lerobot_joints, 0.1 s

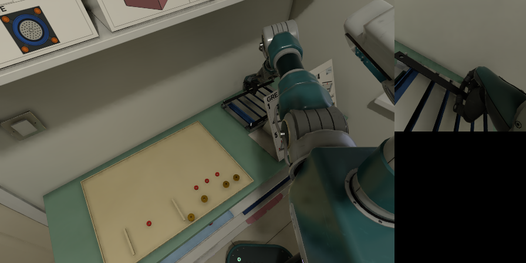R joints -6 98 -97 61 -91 -29 -105, 64 -802 901, 0 0 -100, 49 -87 0, 5, tips 17 33 106, 18 60 108, 6 45 63, -10 42 56, -22 42 51. Torso joints 811. Base. Camera 259 112 1649, 8 -65 -76, -100 -4 -7
{"j1.pos": -6.5, "j2.pos": 97.6, "j3.pos": -97.1, "j4.pos": 60.7, "j5.pos": -90.8, "j6.pos": -28.7, "j7.pos": -105.4, "grip.pos": 5, "thumb_x.pos": 17.4, "thumb_y.pos": 32.9, "thumb_z.pos": 106.2, "index_x.pos": 18.1, "index_y.pos": 59.8, "index_z.pos": 107.6, "middle_x.pos": 6.5, "middle_y.pos": 45.3, "middle_z.pos": 62.6, "ring_x.pos": -10.5, "ring_y.pos": 42.2, "ring_z.pos": 55.9, "little_x.pos": -22.1, "little_y.pos": 41.9, "little_z.pos": 50.8, "t1.pos": 810.6, "forward.pos": 0.0, "left.pos": 0.0, "turn_left.pos": 0.0}

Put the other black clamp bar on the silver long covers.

{"j1.pos": -6.8, "j2.pos": 98.0, "j3.pos": -97.2, "j4.pos": 60.4, "j5.pos": -92.4, "j6.pos": -29.8, "j7.pos": -103.4, "grip.pos": 0, "thumb_x.pos": 18.1, "thumb_y.pos": 36.5, "thumb_z.pos": 104.2, "index_x.pos": 18.7, "index_y.pos": 54.5, "index_z.pos": 105.0, "middle_x.pos": 6.5, "middle_y.pos": 44.5, "middle_z.pos": 63.1, "ring_x.pos": -10.7, "ring_y.pos": 42.4, "ring_z.pos": 55.8, "little_x.pos": -21.6, "little_y.pos": 41.9, "little_z.pos": 50.7, "t1.pos": 810.6, "forward.pos": -0.1, "left.pos": 0.2, "turn_left.pos": 0.0}
